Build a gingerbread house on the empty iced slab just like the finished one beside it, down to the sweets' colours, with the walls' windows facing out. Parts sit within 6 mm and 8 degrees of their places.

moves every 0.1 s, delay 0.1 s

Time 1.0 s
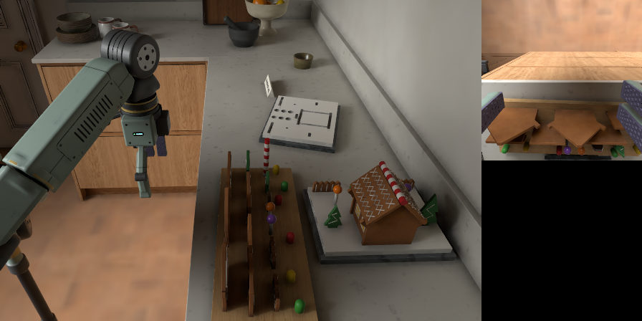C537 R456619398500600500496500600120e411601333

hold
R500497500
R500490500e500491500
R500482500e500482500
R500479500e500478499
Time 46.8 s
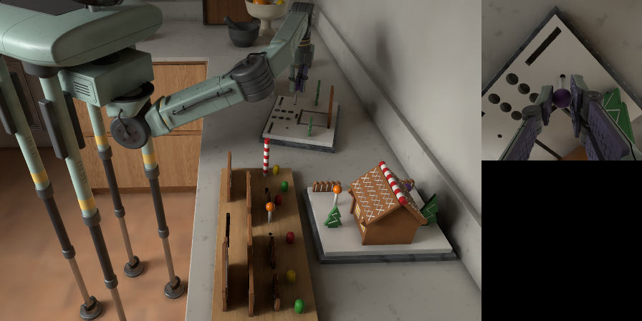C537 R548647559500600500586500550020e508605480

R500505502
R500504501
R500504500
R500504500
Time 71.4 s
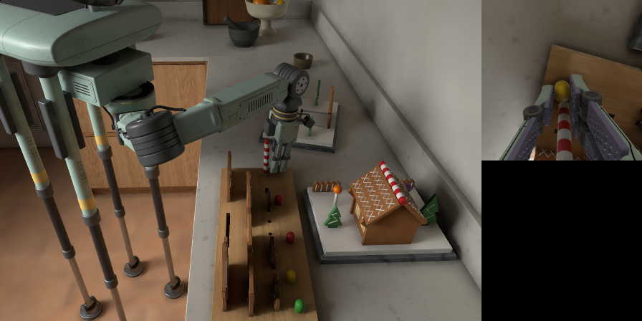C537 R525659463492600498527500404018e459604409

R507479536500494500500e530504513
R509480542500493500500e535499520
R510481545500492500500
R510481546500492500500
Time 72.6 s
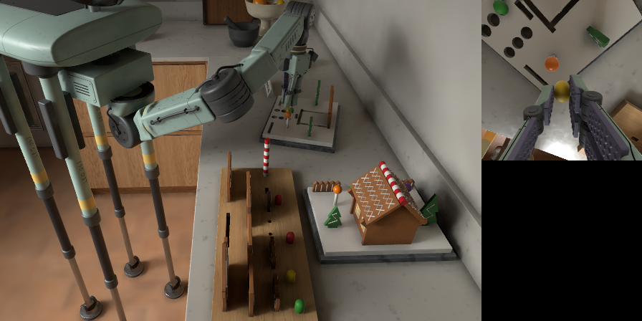C537 R536636516494600496554500416018e494598444

R510525540500492499500
R508536528501494499500
R505538515501496499500
R502533506
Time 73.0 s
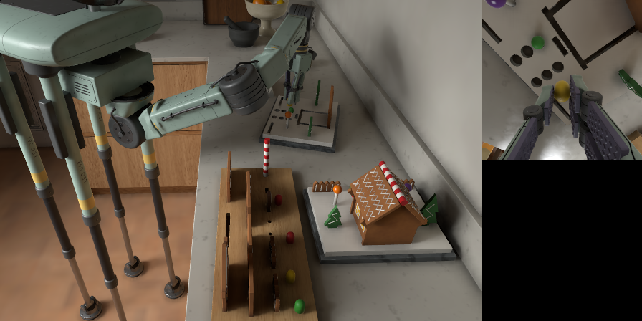C537 R540645533494600495563500422018e503603457

R500523502500499500500
R500512500
hold
hold
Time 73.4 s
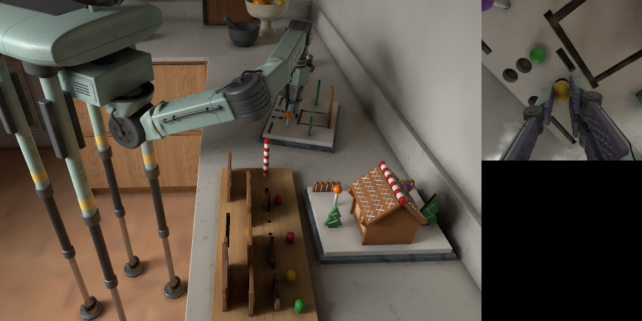C537 R540655534494600494565500424018e505607457

hold
R499501499501500500500
R499503499
R499504499
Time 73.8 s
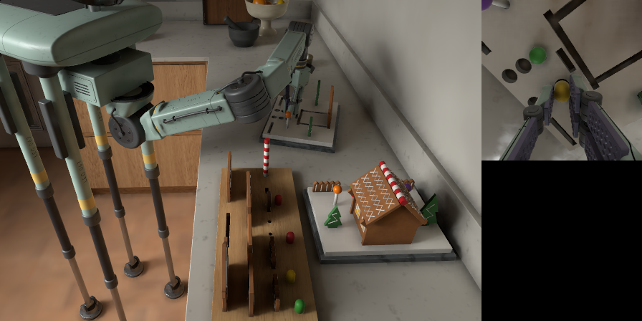C537 R540655534494600495565500424018e505607457

R500504500
R500504500
R500504500
R500505500500500499500
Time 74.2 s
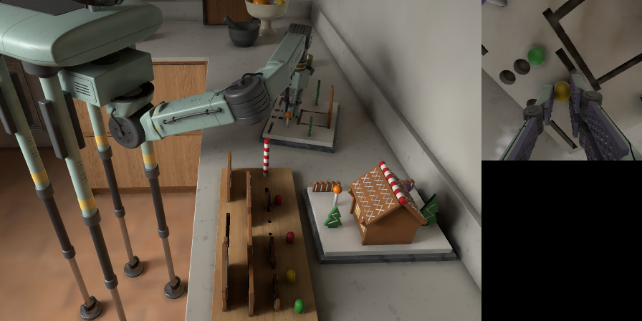C537 R540657534494600495565500424018e505608456

R500505500
R500505500
R500505500
hold
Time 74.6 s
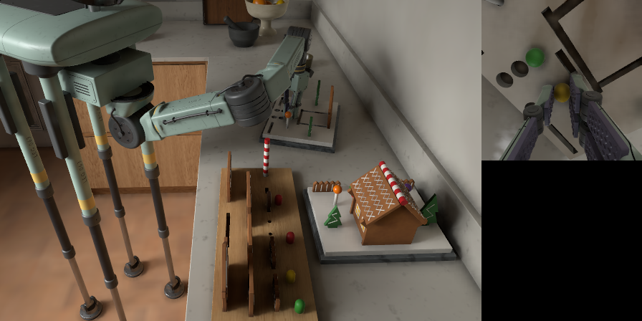C537 R540659534495600495565500424018e505609456

R500502500
R500500500
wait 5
R500500500500500500509
hold
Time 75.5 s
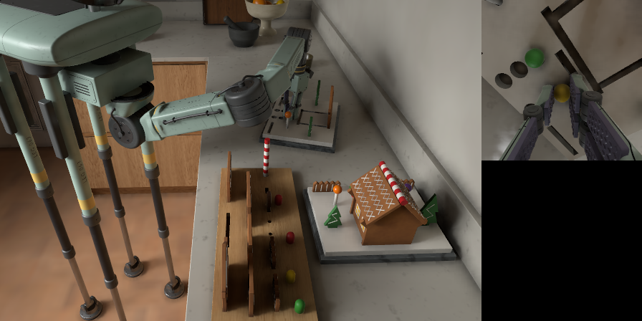C537 R540659534495600495565500424018e505609455

hold
hold
hold
hold
R500488500
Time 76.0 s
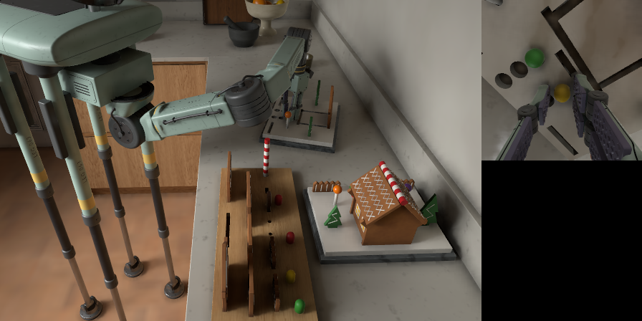C537 R540659534495600495565500424027e505609455

R500475499
R499462496
R499454490500502500500
R498456477500504500500
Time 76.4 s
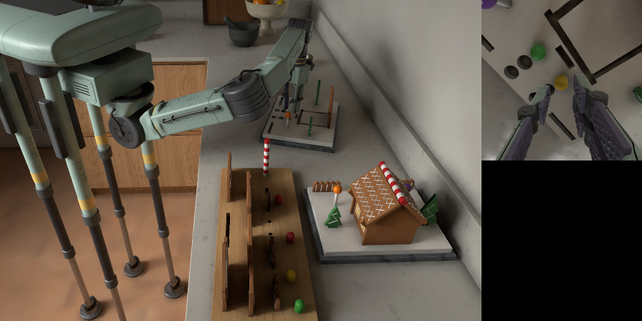C537 R540650533495600496565500424027e504605456

R497463465500505500500
R497474455500506500500
R497483450500507500500
R495492447500507500500
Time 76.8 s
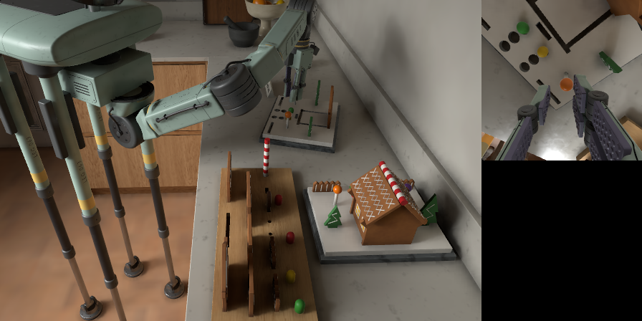C537 R539634520495600496559500419027e496598448

R493498446500507499500
R493502445500506499500
R494504443500507500500
R494506444500507500500
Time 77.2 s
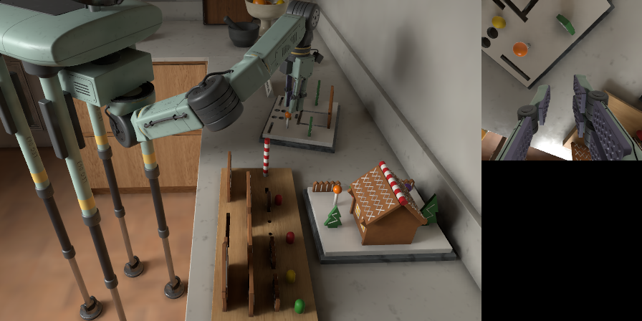C537 R537633497497600497551500414027e485599431

R494507444500507500500
R494508444500506500500
R495508445499506500500e473513474
R495507445499507500500e473513477
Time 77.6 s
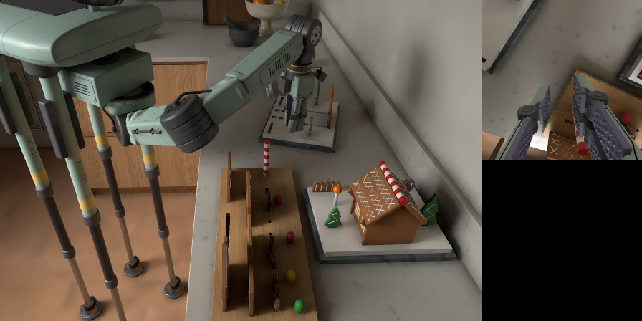C537 R535635474497600499542500409027e473603417

R495506446500507500500
R495506447500507500500e469502484
R494507447500506500500e467495487
R494507446499507499500
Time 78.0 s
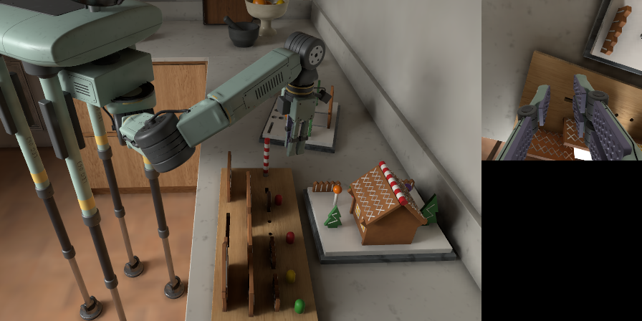C537 R533638451497600499533500406027e461607408

R494507445499507499500
R495508445500507499500
R495509443500507499500
R494509445500506499500
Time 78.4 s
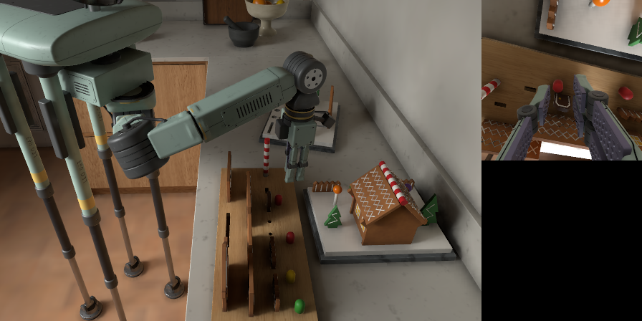C537 R531641428498600500523500403027e450608403

R494509445499506500500
R495508447499507500500e487499498
R495508447500507499500e488493500
R495507445500507499500
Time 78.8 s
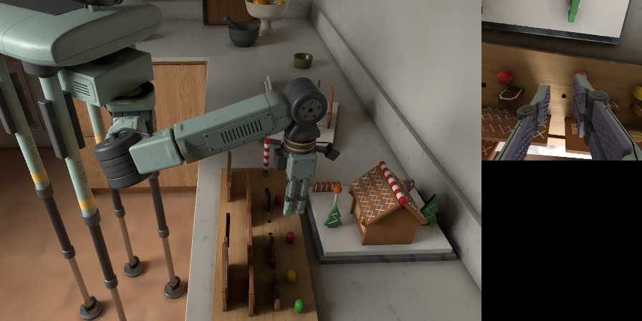C537 R529645405498600500514500401027e443611401

R495508444499506499500
R496511448499506499500
R495512455499506499500
R496513468
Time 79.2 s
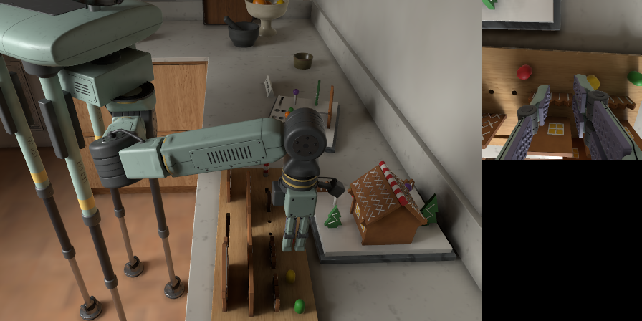C537 R527649382500600501505501400027e442612400

R498512482499502500500
R500508492
hold
hold
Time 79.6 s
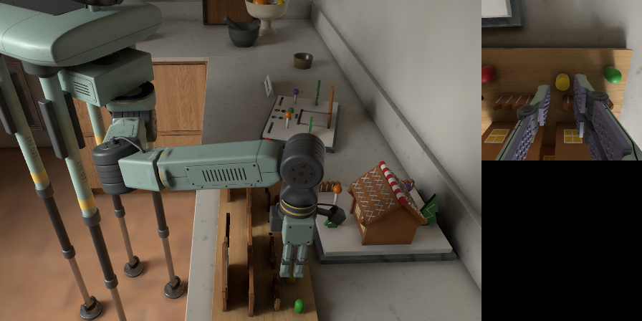C537 R525653372500600500501500400027e442614399

hold
R500509500
R500517500
R499518500
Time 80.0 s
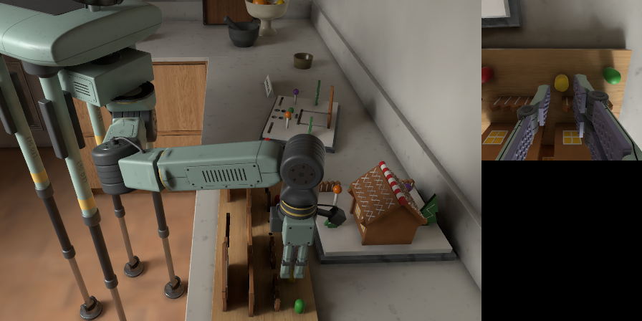C537 R526654372500600500501500400027e442615399

R499511500
R500505500
hold
hold
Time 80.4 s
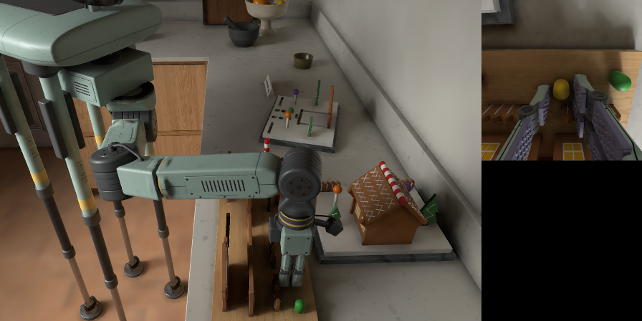C537 R525660372500600500501500400027e441617398

hold
R500500501500500500490
hold
hold
hold
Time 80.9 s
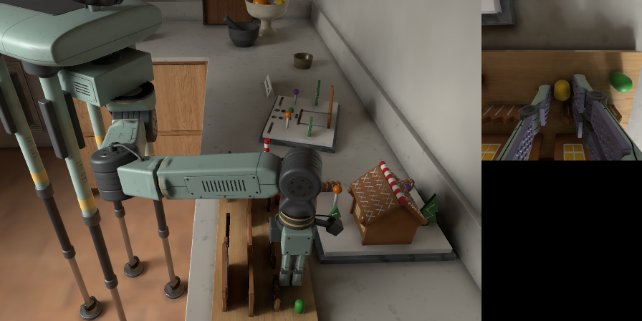C537 R525660373500600500501500400022e441617398

R500499500
R500490503
R501480509
R503476523500501499500
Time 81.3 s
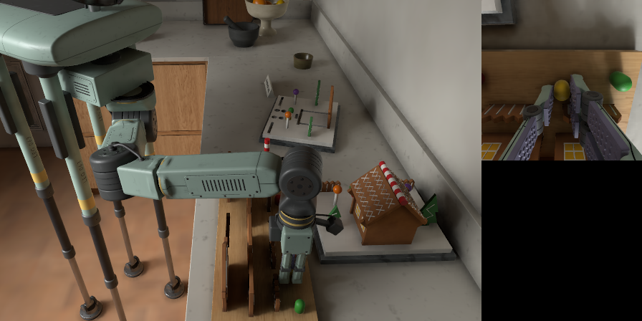C537 R525659373500600500501500400018e441617398

R504477538500502500500
R504481548500503500500
R505485552501503500500
R505490553501503500500
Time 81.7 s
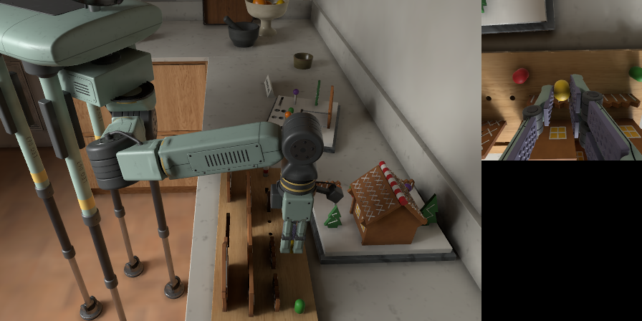C537 R527649387501600499498499400018e440611400

R505492554501503500500
R504493554501503500500
R505493555501503500500
R505494555500503501500
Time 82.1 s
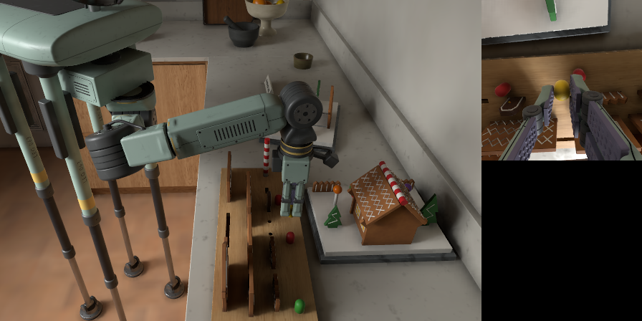C537 R528645409501600500494500400018e441607402

R505496554501504501500
R505495556501503500500
R505494555501503500500
R505494555501503500500e521492510
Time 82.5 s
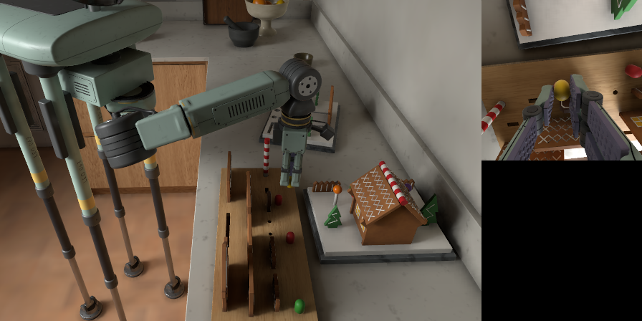C537 R530643432500600500489500401018e446602405

R504494556501503500500e527502508
R504494555500503500500e529502510
R505494556500503500500
R505494555501503500500e531496516
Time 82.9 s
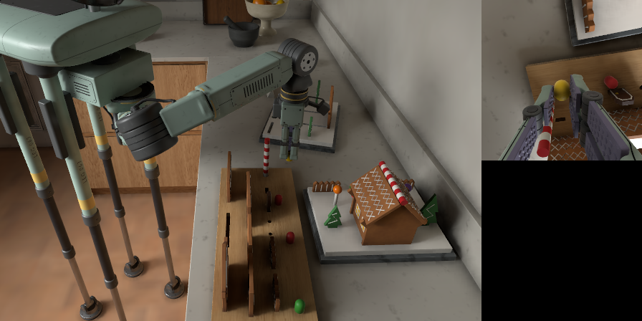C537 R531641455500600499485500401018e457600409

R505495555501503500500e535502517
R505496553501503500500e533499520
R505496555500503500500e535500524
R504495556500503500500e536502526
